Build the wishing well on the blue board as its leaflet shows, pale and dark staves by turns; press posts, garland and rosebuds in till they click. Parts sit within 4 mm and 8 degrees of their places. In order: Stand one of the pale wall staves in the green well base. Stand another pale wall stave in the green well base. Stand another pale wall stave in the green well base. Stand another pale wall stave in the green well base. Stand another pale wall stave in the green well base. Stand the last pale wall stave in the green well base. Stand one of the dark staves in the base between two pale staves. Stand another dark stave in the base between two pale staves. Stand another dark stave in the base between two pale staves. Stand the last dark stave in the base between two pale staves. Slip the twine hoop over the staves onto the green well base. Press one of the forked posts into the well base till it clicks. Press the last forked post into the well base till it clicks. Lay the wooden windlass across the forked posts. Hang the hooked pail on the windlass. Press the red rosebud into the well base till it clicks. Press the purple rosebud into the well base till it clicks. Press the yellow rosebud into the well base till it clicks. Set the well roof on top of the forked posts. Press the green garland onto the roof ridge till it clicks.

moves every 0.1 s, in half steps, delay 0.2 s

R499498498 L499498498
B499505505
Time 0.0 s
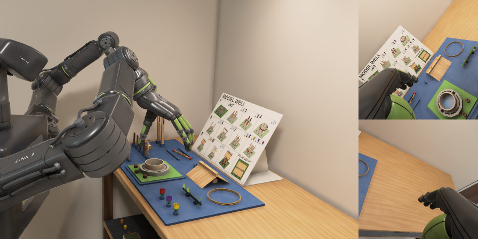C515 R493574478500600500600500502096t515488623i521606624m504606625r487607622l472604602e467550404 L463570594500600500400500497096t515512623i521394624m504394625r487393622l472396602e378565603

B495516516
B490528529
B487536538
B488537539
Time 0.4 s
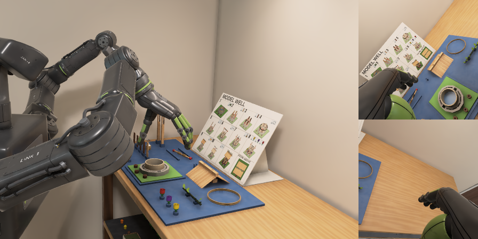C515 R493574482500600501600500504096t515488623i521606624m504606625r487607622l472604602e468550409 L460570597500600500400500495096t515512623i521394624m504394625r487393622l472396602e375565606

R497498499 L497498499 B490531532
B494517517
hold
hold
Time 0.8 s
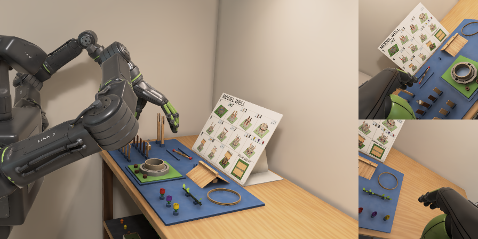C515 R483573513500600499599500515096t515488623i521606624m504606625r487607622l472604602e469550433 L437571624500600499401500484096t515512623i521394624m504394625r487393622l472396602e355565619

hold
hold
hold
hold
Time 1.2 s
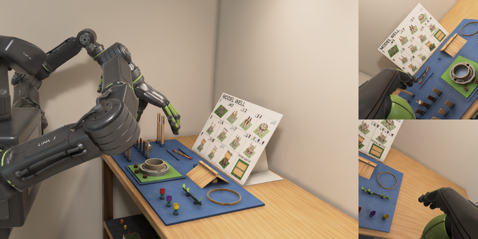C515 R484574509500600501599500515096t515488623i521606624m504606625r487607622l472604602e469551433 L439570620500600500401500484096t515512623i521394624m504394625r487393622l472396602e353565619

hold
hold
hold
hold
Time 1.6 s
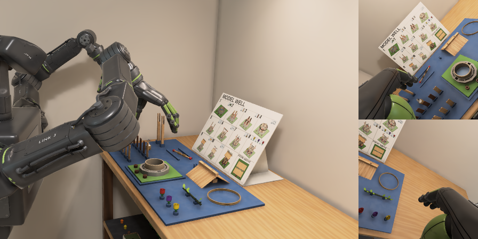C515 R484574511500600500599500515096t515488623i521606624m504606625r487607622l472604602e469550435 L438570622500600500401500484096t515512623i521394624m504394625r487393622l472396602e353565619

R498494501 L500494500
R500482500e499482503 L500482500e500486500
R501466497e501466502 L499466498e500468500
R500452496e499454503 L500452496e500456500
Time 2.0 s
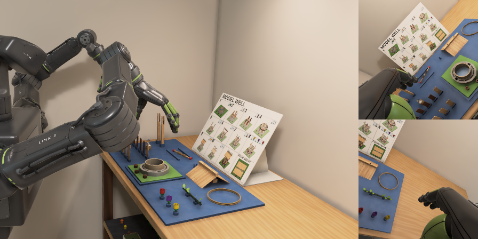C515 R484573511500600500599500515096t515488623i521606624m504606625r487607622l472604602e469550435 L438569622500600500401500484096t515512623i521394624m504394625r487393622l472396602e353565619

R500446496e498452504 L500444496e504452500
R499450498e498454504 L501448497e503456501
R499458498e499458503 L499456498e500460500
R499458498e499460503 L499458498e500460500
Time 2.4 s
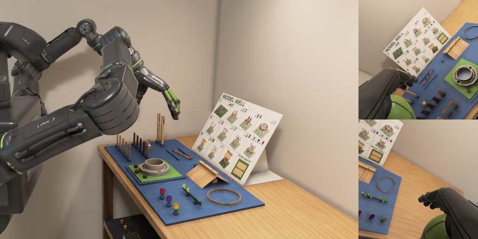C515 R484562511500600500599500515096t515488623i521606624m504606625r487607622l472604602e468541435 L438559622500600500401500484096t515512623i521394624m504394625r487393622l472396602e354556619

R499460498e501462502 L499460498e500462500
R498460497e501460502 L501458497e501462502
R498460497e501460502 L501458497e501462502
R501468497e503464501 L500468496e497466502
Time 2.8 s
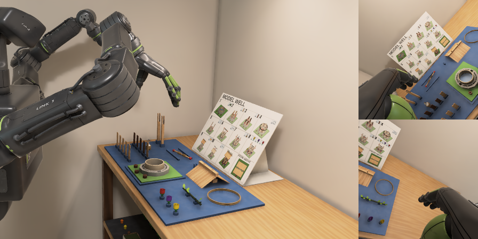C515 R484555511500600500599500515096t515488623i521606624m504606625r487607622l472604602e468532435 L438551622500600500401500484096t515512623i521394624m504394625r487393622l472396602e354547619

Re503478501 L498484497e496482500
hold
R498498497
hold
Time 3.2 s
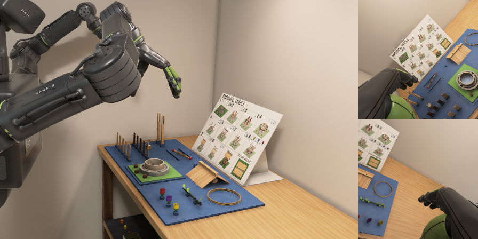C515 R484549511500600500599500515096t515488623i521606624m504606625r487607622l472604602e469525434 L438545622500600500401500484096t515512623i521394624m504394625r487393622l472396602e353540619

hold
R498498497
Li499500500m500504500
Li498500500m500524497r500516501l500505502
Li496500500m501550480r500543492l502529507
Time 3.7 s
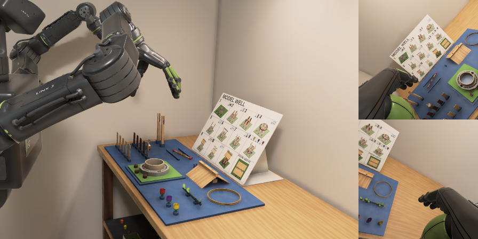C515 R484549511500600500599500515096t515488623i521606624m504606625r487607622l472604602e469525434 L438545622500600500401500484096t515512623i521394624m504394625r487393622l472396602e353540619

Li495500500m502554456r502562465l506557491
Lm502533457r503547448l507557463
Lm501511475l504531455
Lm500502493r501503481l501507468
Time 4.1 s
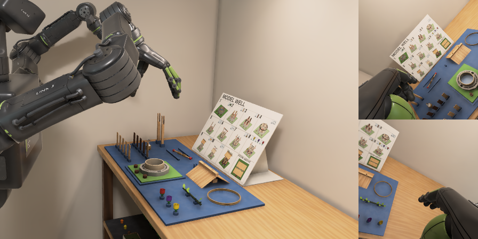C515 R484549511500600500599500515096t515488623i521606624m504606625r487607622l472604602e469525434 L438545622500600500401500484077t515512623i517394624m505445603r488440611l474429608e353540619

Lm500501495l500500490
Lt500499500i500499499r500499496l501500495
L501502497
L501510497500498500500t500497501i500501500r500500498l500500498
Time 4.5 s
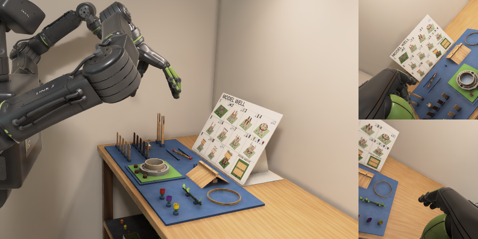C515 R484549511500600500599500515096t515488623i521606624m504606625r487607622l472604602e469525434 L438545622500600500401500484071t515512623i515396624m506456577r490461569l478461562e353540619

L503522498r500500499
L506532498500496500500t500495501i500501500
L507546500500494500500t500491502i500503501l500499500
L508554502500492500500t500497500i500497499
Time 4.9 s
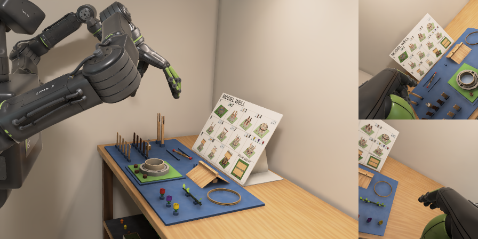C515 R484549511500600500599500515096t515488623i521606624m504606625r487607622l472604602e469525434 L438547622500600500401500483067t515510624i515401626m506456574r490460567l479461559e353541619

L508562502500492500500t500496500i500498499
L509566499502492499500i500502498
L509568499502492499500t500496500i500505499
L510566501500492500500t500493500i500505499
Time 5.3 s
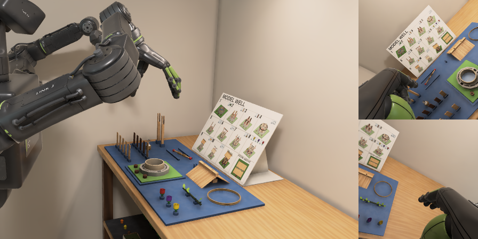C515 R484549511500600500599500515096t515488623i521606624m504606625r487607622l472604602e469525434 L441560623500600499403500478058t515503625i515404627m506456574r490460566l478461559e349543618

L510568501500492500500t500496500i500499500
L510568501500492500500t500486500i500510501m500500498r500499498l500500498
L510566501502492499500t500495500i500507500m501500500r500499500l500501500
L510564501502492499500t500495499i500507499m500500501r500500501
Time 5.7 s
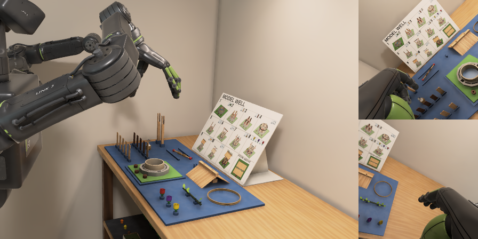C515 R484549511500600500599500515096t515488623i521606624m504606625r487607622l472604602e469525434 L443576624500600500404500472049t515497625i515409626m506456574r490460566l478461559e346543617

L509566499500490500500t500499500i500505499m500500501
L509568499500490500500t500495500i500505500
L510566501502492499500t500496500i500505500
L510560501502494499500t500494500i500505500
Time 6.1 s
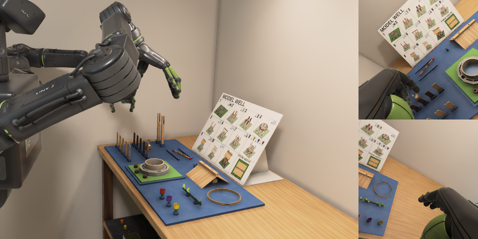C515 R484549511500600500599500515096t515488623i521606624m504606625r487607622l472604602e469525434 L446591624500600500406500465037t515489624i516418626m506456574r490460566l478461559e347543617

L507552500500494500500i500506500
L504546500500494500500t500496500i500505500
L504536500502494499500t500496500i500505500
L504528500t500496500
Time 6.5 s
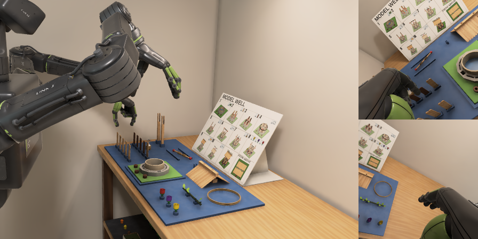C515 R484549511500600500599500515096t515488623i521606624m504606625r487607622l472604602e469525434 L448605625500600500408500460028t515484625i516425626m506456574r490460566l478462559e350544619

L504520500500498500500t499495500i499502500
L502512499500498500500t500497499i500504499l501499500
L499506498t501490498i501511498m500500498r500500498l501499498
Lt500499500i499500500m499500500r500500499l500499500
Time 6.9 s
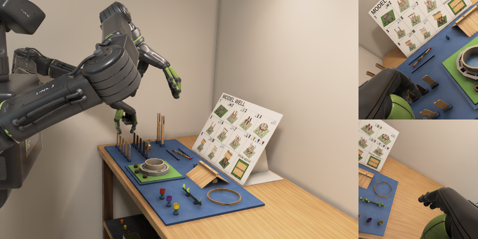C515 R484549511500600500599500515096t515488623i521606624m504606625r487607622l472604602e469525434 L449612625500600500409500458021t515479625i515430626m506456574r490460566l478462559e353545621

Li499496501m500500501l500500501
Lt499503501r500500501
Li500498500
hold
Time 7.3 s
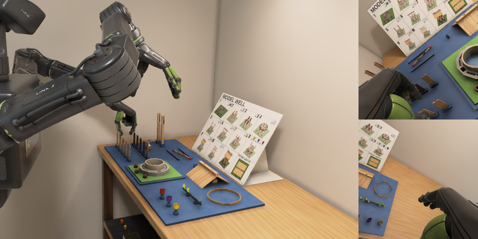C515 R484549511500600500599500515096t515488623i521606624m504606625r487607622l472604602e469525434 L449614625500600500410500457015t515475624i515432625m506456574r490460565l479461559e354546621

L499496498
L498494497
L498494497
hold
hold
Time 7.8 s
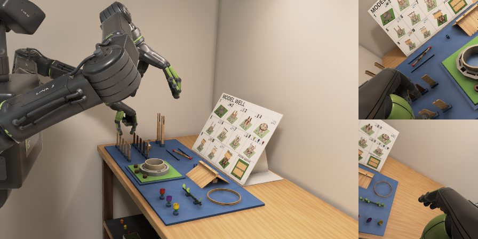C515 R484549511500600500599500515096t515488623i521606624m504606625r487607622l472604602e469525434 L449613625500600500410500457017t515476625i515431625m506456575r490460566l479461560e353546621

L502504496t500499500i500501500
L506510494
L512520492t501492498i501507498m500500499r500500499l500500499
L515530490t500496500i500503500r499500500
L511536491t501490498i501509498m500500499r500500499
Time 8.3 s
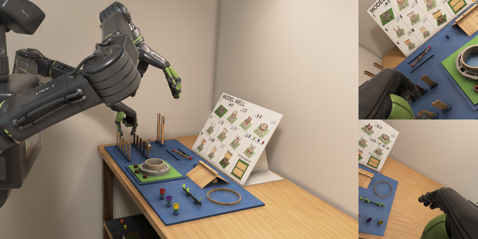C515 R484549511500600500599500515096t515488623i521606624m504606625r487607622l472604602e469525434 L450614625500600500410500457016t515476625i515431625m506456575r490460566l479461560e354546621

L507536493t501481494i502518494m500500497r500500497l500500497
L504532495t500497499i500503499m500500501r500500501l501500500
L501526497t499509503i499491503l500500501
L497518499t499512504i498488504r500500502
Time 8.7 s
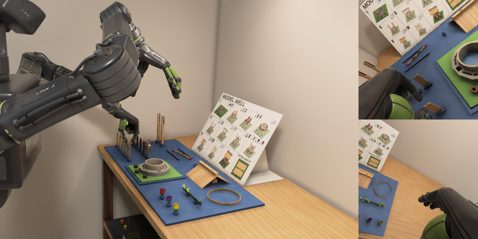C515 R484549511500600500599500515096t515488623i521606624m504606625r487607622l472604602e469525434 L453622623500600500410500457000t516463622i517443623m506456573r490460565l479461558e359550623

L498510497l500500501
L498504497
hold
hold
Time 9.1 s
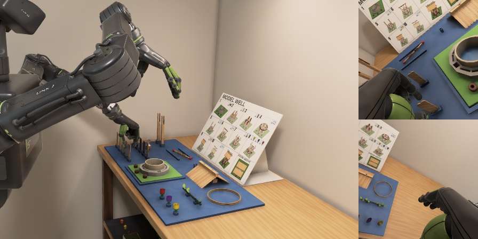C515 R484549511500600500599500515096t515488623i521606624m504606625r487607622l472604602e469525434 L453627623500600500410500457010t515471625i515435625m506456575r490460566l478461559e360551624

hold
Lt500493500i500505500
hold
Lt500494500i501505500
Lt500494500i501505500
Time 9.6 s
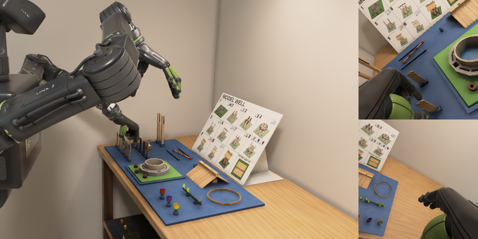C515 R484549511500600500599500515096t515488623i521606624m504606625r487607622l472604602e469525434 L453627623500600500410500457006t515468625i515437626m506456575r490460566l479461560e360551624

Lt500495500i501505500
Lt500494500i500505500
Lt500495500i500505500
Li501505500
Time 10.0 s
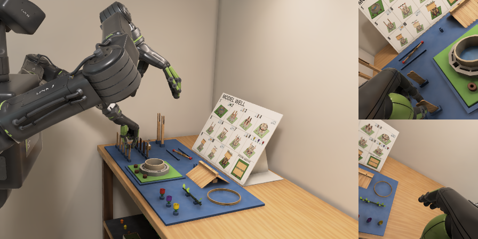C515 R484549511500600500599500515096t515488623i521606624m504606625r487607622l472604602e469525434 L453627623500600500410500457000t515461625i516443626m506456575r490460566l479461560e360551624

Lt500495498i501504498m500500499
Lt501490496i502509496m500500497r500500498l500500498
Lt501484494i502514494r500500497l501500497
Li502514494m500500497r500500497
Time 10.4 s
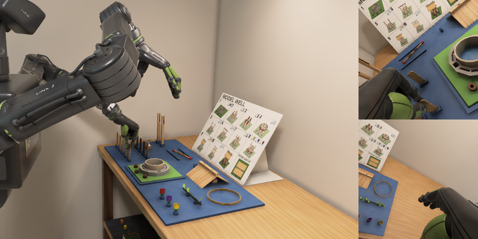C515 R484549511500600500599500515096t515488623i521606624m504606625r487607622l472604602e469525434 L453627623500600500410500457000t515459625i517446626m506456574r490460566l479461560e360551624

Lm500500497r500500497l501499497
L499492498m500500497r500500497
L499486498m500500497r500500497l500500498
L498474497m500500497r500500497l500500498
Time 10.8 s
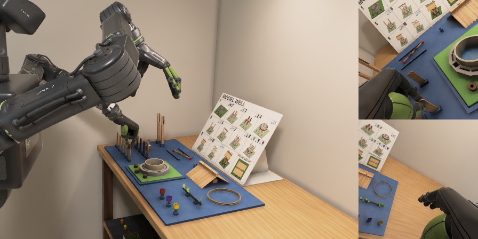C515 R484549511500600500599500515096t515488623i521606624m504606625r487607622l472604602e469525434 L453627623500600500410500457000t515457624i516446625m506456570r490460562l479460556e360551624

L498464497
L503454493m500500497r500499497l500499498
L507446486
L513452472t502486495m500500497l500499498
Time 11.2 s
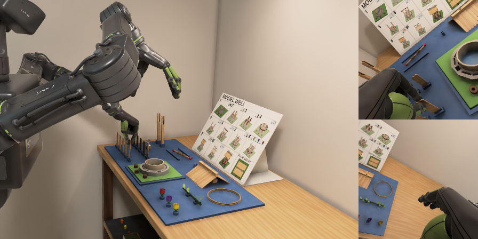C515 R484549511500600500599500515096t515488623i521606624m504606625r487607622l472604602e469525434 L453622623500600500410500457000t515457624i516446625m507456567r490460559l479460553e359550623

L519472456m500499498r499499499
L526488445
L530496443
L530498443m500500499r500498499
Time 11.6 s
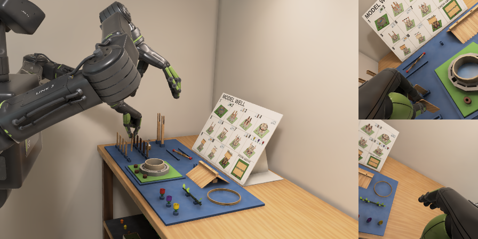C515 R484549511500600500599500515096t515488623i521606624m504606625r487607622l472604602e469525434 L457614616500600500410500457000t515457624i516446625m507455563r490459557l478459551e360551624

L528498444
L528496444
L527498442
L525498446
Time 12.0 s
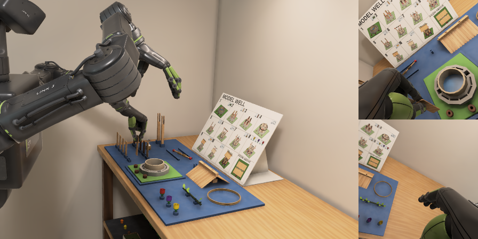C515 R484549511500600500599500515096t515488623i521606624m504606625r487607622l472604602e469525434 L463614604500600500410500457000t515457624i516446625m507455563r490457556l478459551e370559627

L523498452
L519502459499500498500
L512508471
L505512482e518506498
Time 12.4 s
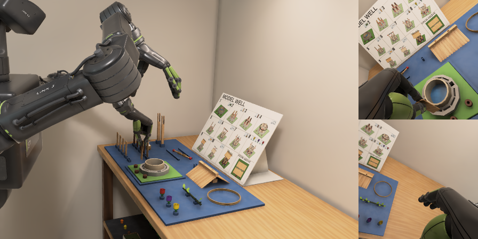C515 R484549511500600500599500515096t515488623i521606624m504606625r487607622l472604602e469525434 L469614593500600500410500457000t515457624i516446625m507455563r490457556l478459551e382568627

L502512492
L501506497
hold
L498500497
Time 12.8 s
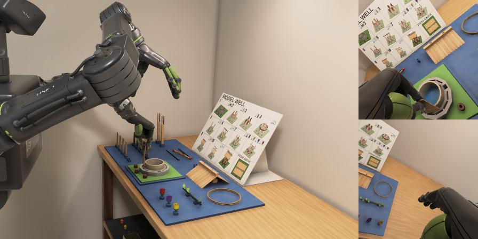C515 R484549511500600500599500515096t515488623i521606624m504606625r487607622l472604602e468525435 L471617591501600499410500457000t515457624i516446625m507455563r490457556l478459551e386570627

hold
hold
hold
L496502498503498498500
L493508497504496495500
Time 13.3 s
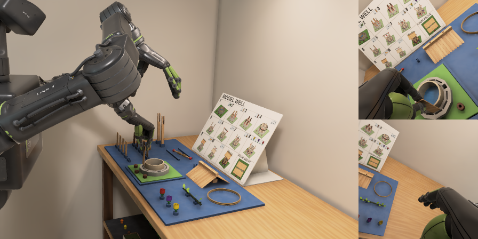C515 R484549511500600500599500515096t515488623i521606624m504606625r487607622l472604602e468525435 L471617590501600499410500457000t515457624i516446625m507455563r490457556l478459551e386570627

L492510495501494494500t503486495
L493508497501494494500
L496504498
L498500497
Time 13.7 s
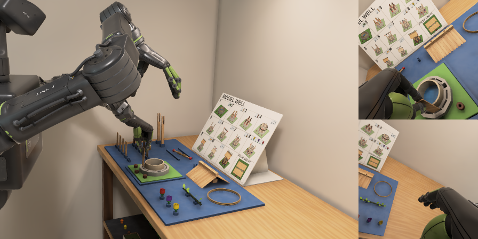C515 R484549511500600500599500515096t515488623i521606624m504606625r487607622l472604602e468525435 L470619590503600501411503455000t515457624i516446625m507455563r490457556l478459551e386571627

hold
hold
L501498497
hold
L499500498
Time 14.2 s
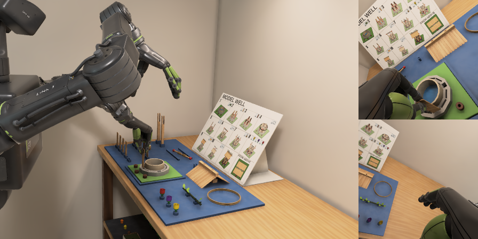C515 R484549511500600500599500515096t515488623i521606624m504606625r487607622l472604602e468525435 L470620590504600501412505454000t515457625i516446625m507455563r490457556l478459551e385571627

L499502498
L499504498
L499506498
L499508498
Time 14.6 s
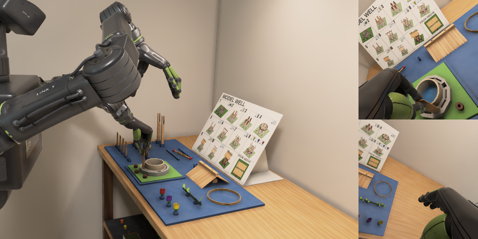C515 R484549511500600500599500515096t515488623i521606624m504606625r487607622l472604602e468525435 L470621590504600501412505454000t515457625i516446625m507455563r490457556l478459551e386571627

L498510497
L498510497
L498508497
L499506498502500499500
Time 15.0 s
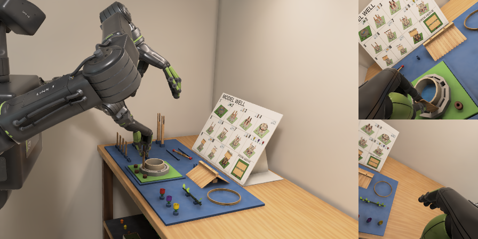C515 R484549511500600500599500515096t515488623i521606624m504606625r487607622l472604602e468525435 L470623590504600501412505454000t515457625i516446625m507455563r490457556l478459551e386572626

L499504498
hold
hold
hold
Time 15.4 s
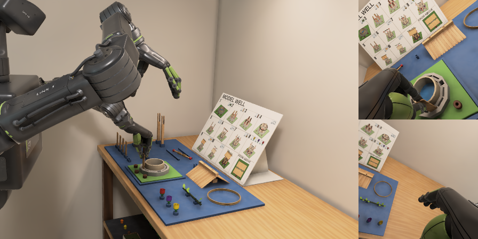C515 R484549511500600500599500515096t515488623i521606624m504606625r487607622l472604602e468525435 L470625590505600502412505454000t515457625i516446625m507455563r490457556l478459551e386572626

Lt501493498i501507498
Lt500499500i500501500
Lt500502500i500498500
Lt500504500i499496500
Lt500512499i499490499m500500502r500501502l500501502
Lt500513499i499489499m500503504r500500504l501503503
Lt500509500i499495500m500501507r500501503l500502505
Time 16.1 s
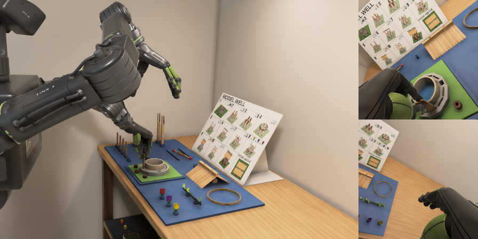C515 R484549511500600500599500515096t515488623i521606624m504606625r487607622l472604602e468525435 L470625590505600502412505454000t515460625i516443626m507455563r490457556l478459551e386572626

Lt500503500m500500504r500502506
Lm500500503r500502505l500500502
Li500501500m499499504r500501505l501500502
Lr500500502
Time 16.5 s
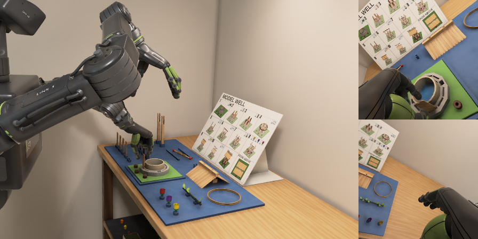C515 R484549511500600500599500515096t515488623i521606624m504606625r487607622l472604602e468525435 L470625590505600502412505454011t515472624i515434625m507457568r490459561l478461556e386572626

Lm500499503r500500502l501500502
Lm500500502l500500502
L498494497m500500502
L497486499
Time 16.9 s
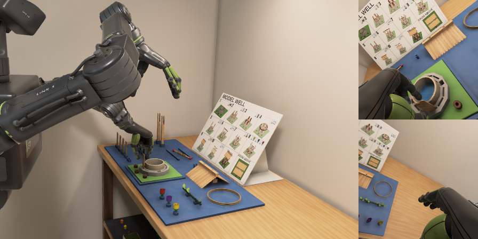C515 R484549511500600500599500515096t515488623i521606624m504606625r487607622l472604602e468525435 L470625590505600502412505454010t515471624i515435626m506456572r490460566l479461558e386572626

L497474499t500501500m500500501
L497464499
L490464514
L481474536499500503500
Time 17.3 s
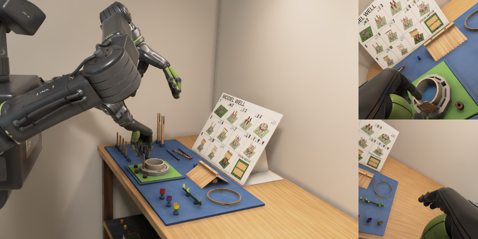C515 R484549511500600500599500515096t515488623i521606624m504606625r487607622l472604602e468525435 L470622590505600502412505454010t515471624i515435626m506456574r490460566l479461559e385571627

L473484553
L467492559498502501500
L465496563
L465496563499502503500
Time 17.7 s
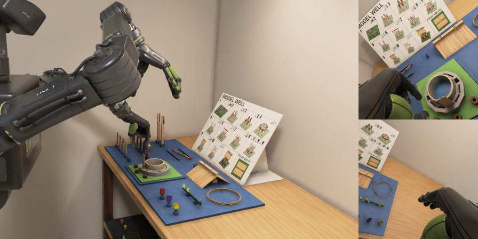C515 R484549511500600500599500515096t515488623i521606624m504606625r487607622l472604602e468525435 L466617598504600502412504454011t515472624i515435626m506456574r490460566l479461559e378565627

L465496561499502503500
L467498559
L465498561499502503500
L465498561
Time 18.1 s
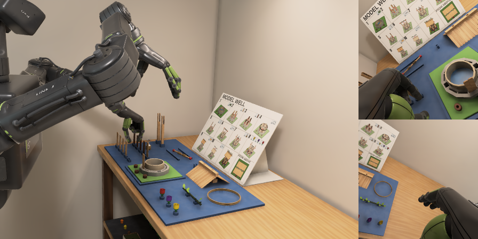C515 R484549511500600500599500515096t515488623i521606624m504606625r487607622l472604602e468525434 L459616612502600501411502455011t515472624i515435626m506456574r490460566l479461559e364555625

L465500561
L469502558498502501500
L474514545
L485528524
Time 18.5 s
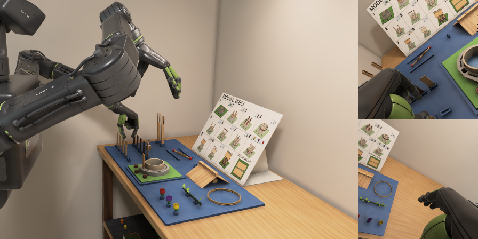C515 R484549511500600500599500515096t515488623i521606624m504606625r487607622l472604602e468525434 L451617627501600500410501456011t515472624i515435626m506456574r490460566l479461559e356547622

L494534509501500502500
L497532499
L498526497
L499516498
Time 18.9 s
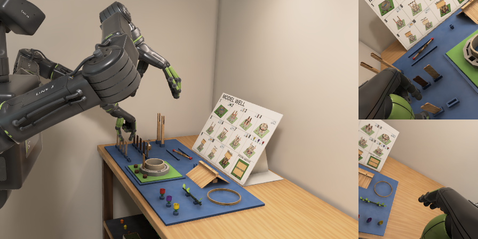C515 R484549511500600500599500515096t515488623i521606624m504606625r487607622l472604602e468525434 L448623633500600500410499457011t515472624i515435626m506456574r490460566l479461559e355546621

L499508498
hold
hold
hold
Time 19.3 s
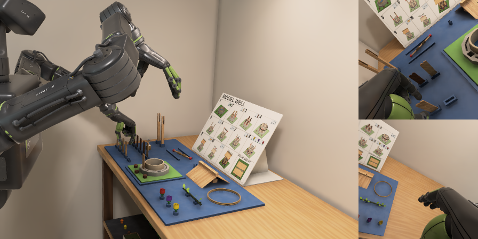C515 R484549511500600500599500515096t515488623i521606624m504606625r487607622l472604602e469525434 L448627633500600500410499457011t515472624i515435626m506456574r490460566l479461559e357547622

Lt500495500i501505500
hold
Lt500495500i500506500
Lt500496500i500505500
Lt500496500i500505500
Lt500496500i501506500
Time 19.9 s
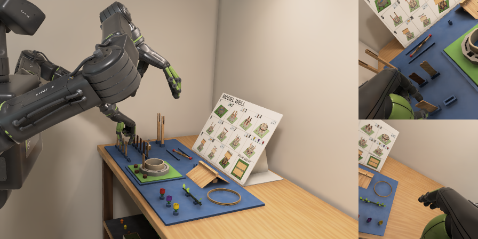C515 R484549511500600500599500515096t515488623i521606624m504606625r487607622l472604602e468525434 L448627632500600500410499457005t515468624i516439626m506456574r490460566l479461559e357547622

Lt500496500i501506500
Lt500496500
Lt500496500
Lt500497499i500505499
